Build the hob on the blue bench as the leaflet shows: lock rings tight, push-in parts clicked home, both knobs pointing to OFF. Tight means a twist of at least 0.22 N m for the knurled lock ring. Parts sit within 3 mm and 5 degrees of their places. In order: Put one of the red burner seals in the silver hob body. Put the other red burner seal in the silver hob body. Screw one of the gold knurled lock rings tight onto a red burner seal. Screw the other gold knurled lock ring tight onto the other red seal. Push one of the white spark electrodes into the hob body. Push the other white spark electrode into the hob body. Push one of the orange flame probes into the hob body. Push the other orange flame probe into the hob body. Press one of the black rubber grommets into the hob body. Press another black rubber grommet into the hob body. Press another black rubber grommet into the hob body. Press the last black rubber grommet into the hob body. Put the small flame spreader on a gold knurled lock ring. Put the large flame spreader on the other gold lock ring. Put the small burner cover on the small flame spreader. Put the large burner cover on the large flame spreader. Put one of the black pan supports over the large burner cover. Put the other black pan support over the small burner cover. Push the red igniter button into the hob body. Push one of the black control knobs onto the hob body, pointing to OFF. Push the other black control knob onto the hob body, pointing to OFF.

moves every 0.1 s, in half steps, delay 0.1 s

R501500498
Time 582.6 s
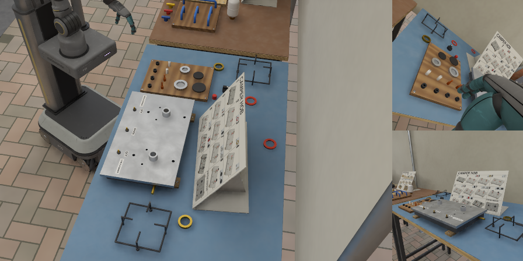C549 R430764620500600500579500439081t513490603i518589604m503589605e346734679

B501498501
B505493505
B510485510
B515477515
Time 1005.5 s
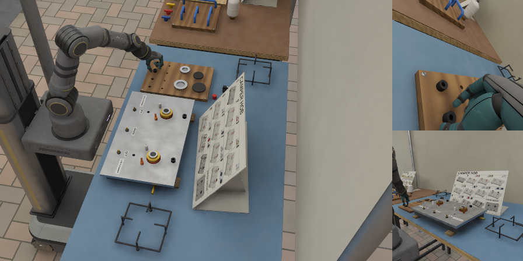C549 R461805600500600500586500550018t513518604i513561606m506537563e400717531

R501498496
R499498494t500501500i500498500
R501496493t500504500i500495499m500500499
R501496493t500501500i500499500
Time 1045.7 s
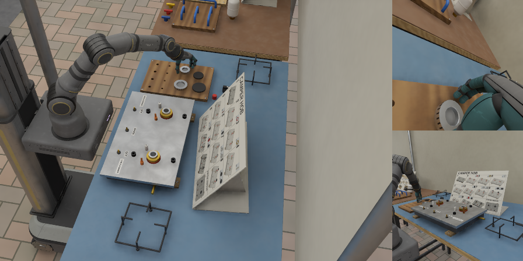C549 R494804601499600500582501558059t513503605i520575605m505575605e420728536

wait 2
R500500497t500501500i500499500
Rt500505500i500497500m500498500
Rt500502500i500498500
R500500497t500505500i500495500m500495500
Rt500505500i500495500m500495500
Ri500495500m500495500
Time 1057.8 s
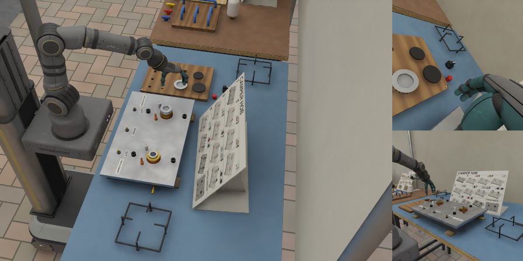C549 R484782556499600499597501524071t513497604i520581605m506581605e388714528

R522536590502464501500t500499500i500501500m500501500
R519542581503468500500
R515552567501472498500
R510568542501482498500
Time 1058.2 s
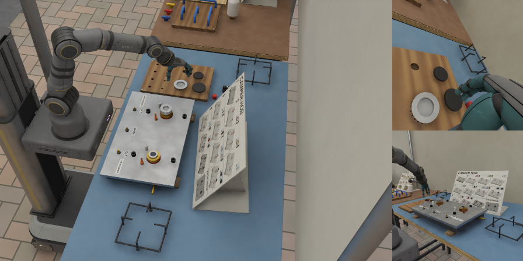C549 R488789572499600499589501545073t513496604i520582605m506582605e401717527

R502580520t500501500
R500570503i500499500m500499500
R498550499
R500524497
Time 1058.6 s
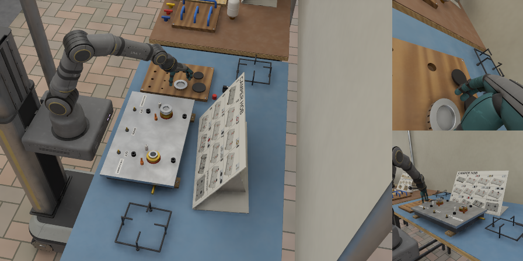C549 R489803576499600499587501550072t513497604i520582605m506582605e407720527

R501510498
hold
hold
R500498497
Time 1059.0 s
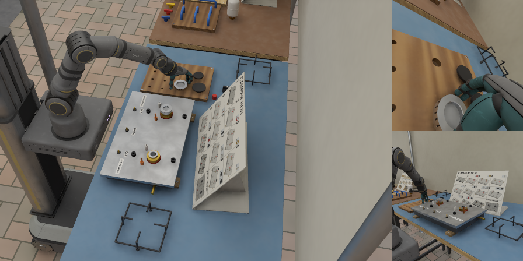C549 R489805576500600500587501550072t513497604i520581605m506581605e408720527

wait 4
R504500498t500501500
R506500499t500506501i500498500m500497500
R506500499t500502500m500498500
Rt500504500i500496500m500495500
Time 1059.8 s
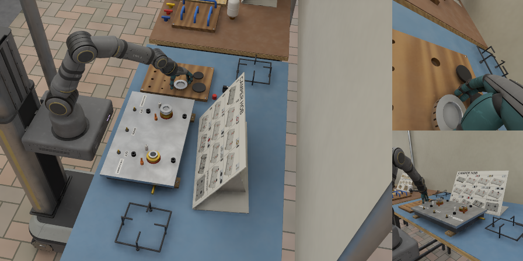C549 R490805576499600500587501550067t513500605i520580606m505579605e408720527

Ri500496500m500495500
Rt500504500i500496500m500495500
Rt500504500i500496500m500495500
Rt500504500i500496500m500495500
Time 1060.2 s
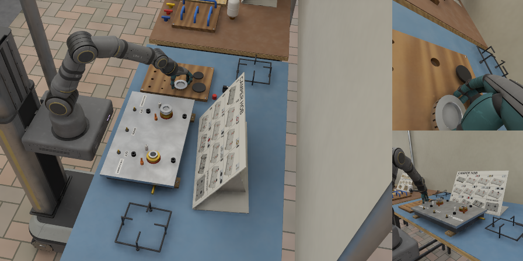C549 R490805576499600500587501550058t513504605i520575605m505574605e408720527

Rt500504500i500496500m500495500
Rt500499500i500496500m500499500
Ri500495500
Rm500501500
Rt500501500i499500500m500499500
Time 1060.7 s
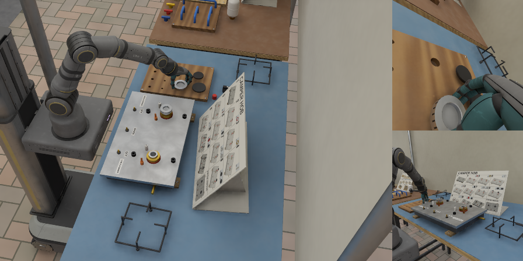C549 R490805576500600500587501550055t513503605i520570606m505572605e408720527

Rt500506500i500499500m500497500
Rt500511500i500496500m500494499
Rt500513500i500494500m500494499
hold
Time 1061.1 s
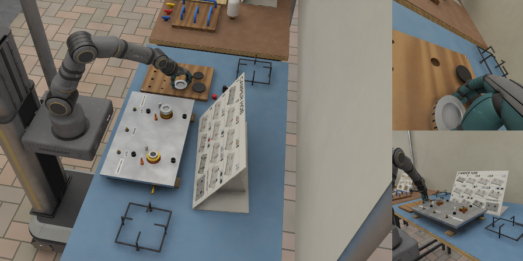C549 R490805576499600500587501550052t513506605i520570606m505571605e408720527

Rt501513499i499493499m500493499
Rt501512499
R501500498
hold
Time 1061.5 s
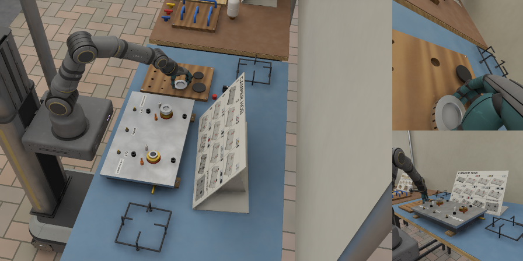C549 R490805576500600500587501550051t513505605i520569605m505570605e408720527

hold
R501498498
R501494498
R501490498
R498484499
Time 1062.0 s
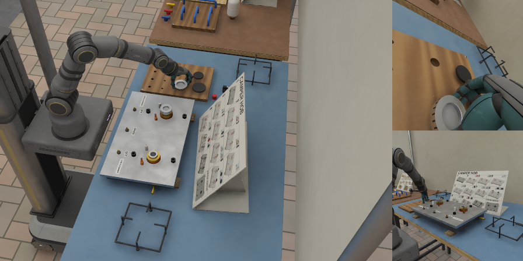C549 R490804576499600500587501550051t513505604i520569605m505570605e408720527

R498478499
R500472500
R500478500
hold
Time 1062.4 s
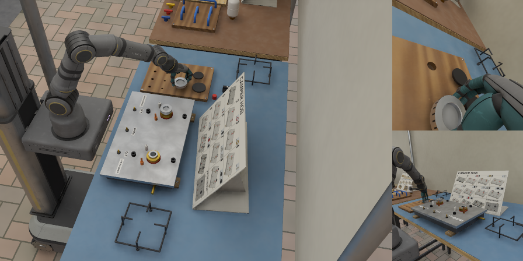C549 R490800577500600500587501550051t513505604i520569605m505570605e407719527

hold
hold
R501484498
R503466497
R500438490
